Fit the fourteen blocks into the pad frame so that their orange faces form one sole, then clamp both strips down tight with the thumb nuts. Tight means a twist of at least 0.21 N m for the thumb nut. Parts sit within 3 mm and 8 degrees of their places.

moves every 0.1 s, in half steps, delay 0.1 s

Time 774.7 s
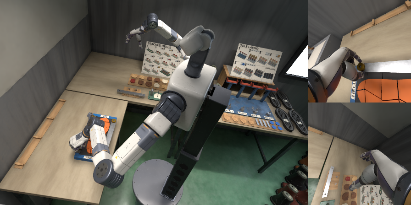C543 R491658560500600500410500543096t515488623i521606624m504606625r487607622l472604602e581652573 L430753405500600500593500536018t514477624i516430625m506456569r490459562l479460556e486690338

Lt502487498i501513498
Lt498488498i501513498
Lt498489498i502512498
Lt497488497i503512497
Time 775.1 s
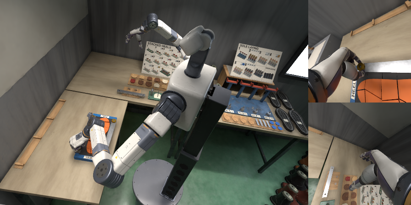C543 R491658560500600500410500543096t515488623i521606624m504606625r487607622l472604602e581652573 L430753405500600500593500536012t514472624i515434625m506456569r490459562l479460556e486690338

Lt496488497i504512496
Lt496487497i505512496
Lt497485498i505513497
Lt498484498i504513497
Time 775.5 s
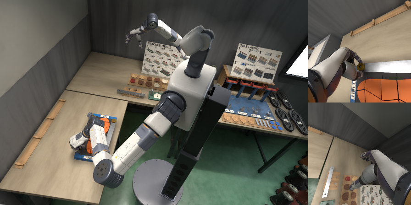C543 R491658560500600500410500543096t515488623i521606624m504606625r487607622l472604602e581652573 L430753405500600500593500536010t507471624i522437625m506456569r490459562l479460556e486690338

Lt499484498i502513497
Lt501485498i500513496
Lt497497500i503502500
Lt496500500i504499500
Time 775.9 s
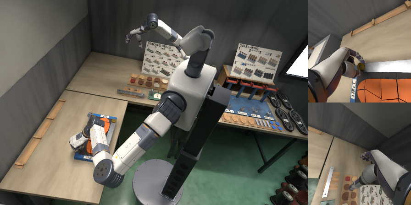C543 R491658560500600500410500543096t515488623i521606624m504606625r487607622l472604602e581652573 L430753405500600500593500536004t501467624i529441625m506456569r490459562l479460556e486690338

Lt495502500i504497500
Lt499503500i501495500
Lt506507500i495493500
Lt513508500i488492500
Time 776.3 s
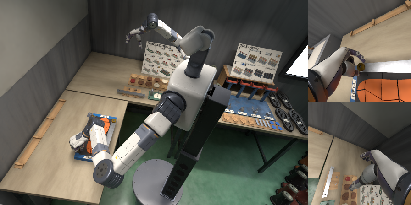C543 R491658560500600500410500543096t515488623i521606624m504606625r487607622l472604602e581652573 L430753405500600500593500536010t499471625i530435625m506456569r490459562l479460556e486690338

Lt515507500i485494500
Lt511502499i489498500
Lt506495499i495505499
Lt503488498i500512498
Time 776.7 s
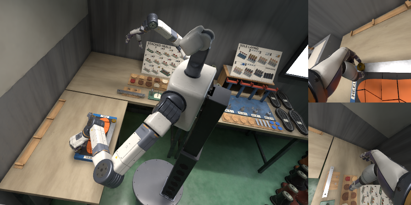C543 R491658560500600500410500543096t515488623i521606624m504606625r487607622l472604602e581652573 L430753405500600500593500536016t514475624i515431625m506456569r490459562l479460556e486690338

Lt501486498i501514498
Lt499488498i502512498
Lt498489497
Lt497488497i504512497
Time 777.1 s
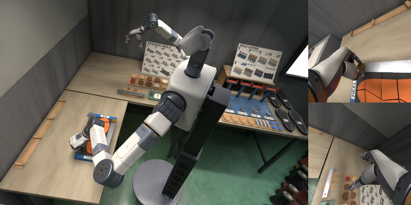C543 R491658560500600500410500543096t515488623i521606624m504606625r487607622l472604602e581652573 L430753405500600500593500536012t514472624i516435625m506456569r490459562l479460556e486689338

L500502500t496487497i504512496
Lt496486497i505513496
Lt497485498i504513497
Lt498484498i503513497
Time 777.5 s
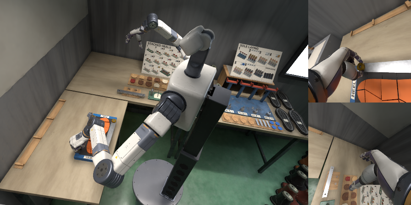C543 R491658560500600500410500543096t515488623i521606624m504606625r487607622l472604602e581652573 L430753405500600500593500536009t506471624i524437625m506456569r490459562l479460556e486690338

Lt500484498i501513497
Lt502485498i499513496
Lt497499500i504500500
Lt496501500i505497500
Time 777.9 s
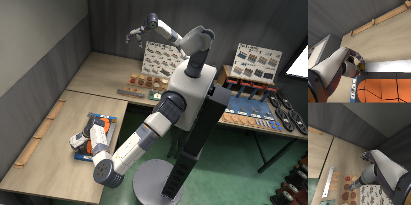C543 R491658560500600500410500543096t515488623i521606624m504606625r487607622l472604602e581652573 L430753405500600500593500536004t499467624i529441625m506456569r490459562l479460556e486690338

Lt497503500i503496500
Lt503505500i498494500
Lt510508500i491492500
Lt515508500i486493500
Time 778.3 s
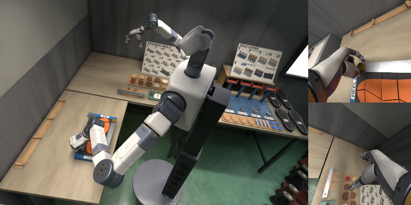C543 R491658560500600500410500543096t515488623i521606624m504606625r487607622l472604602e581652573 L430753405500600500593500536013t502472624i528434625m506456569r490459562l479460556e486690338

Lt513504500i487497500
Lt508498499i492503499
Lt504491498i498509498
Lt502487498i501513498
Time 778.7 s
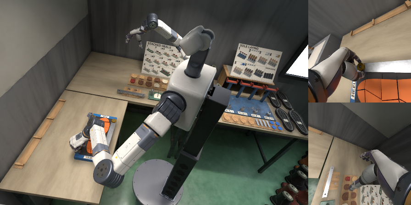C543 R491658560500600500410500543096t515488623i521606624m504606625r487607622l472604602e581652573 L430753405500600500593500536015t515474624i515433624m506456569r490459562l479460556e486690338

Lt499487498i502512498
Lt498488498
Lt498488497i503512497
Lt497487497i504512497
Lt496486497i504513496
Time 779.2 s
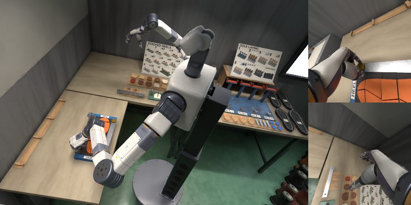C543 R491658560500600500410500543096t515488623i521606624m504606625r487607622l472604602e581652573 L430753405500600500593500536012t513473624i517434625m506456569r490459562l479460556e486690338

Lt496485497i504514496
Lt497484498i503514497
Lt499484498i502514497
Lt501484498i500513497
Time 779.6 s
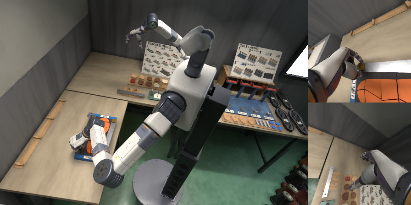C543 R491658560500600500410500543096t515488623i521606624m504606625r487607622l472604602e581652573 L430753405500600500593500536008t503470624i526438625m506456569r490459562l479460556e486690339

Lt497497500i503502500
Lt496500500i504498500
Lt496501500i504497500
Lt500503500i501495500
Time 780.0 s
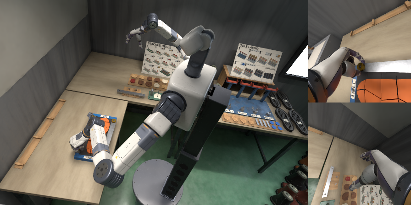C543 R491658560500600500410500543096t515488623i521606624m504606625r487607622l472604602e581652573 L430753405500600500593500536006t499469625i530440625m506456569r490459562l479460556e486690339

Lt507507500i494493500
Lt514508500i487492500
Lt515507500i485494500
Lt510501499i490500499
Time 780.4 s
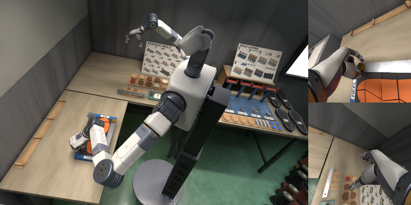C543 R491658560500600500410500543096t515488623i521606624m504606625r487607622l472604602e581652573 L430753405500600500593500536017t508475625i522431626m506456569r490459562l479460556e486690338

Lt505493498i496507498
Lt502487498i500513498
Lt501486498i501513498
Lt498488498i502513498
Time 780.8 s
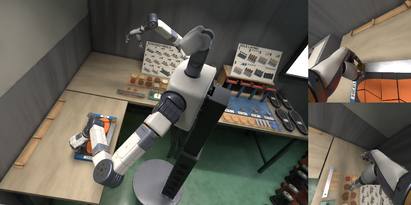C543 R491658560500600500410500543096t515488623i521606624m504606625r487607622l472604602e581652573 L430753405500600500593500536014t515474624i515433625m506456569r490459562l479460556e486690338

Lt497488497i503513497
Lt496487497i504513497
Lt496486497i505513496
Lt496485497i505514496
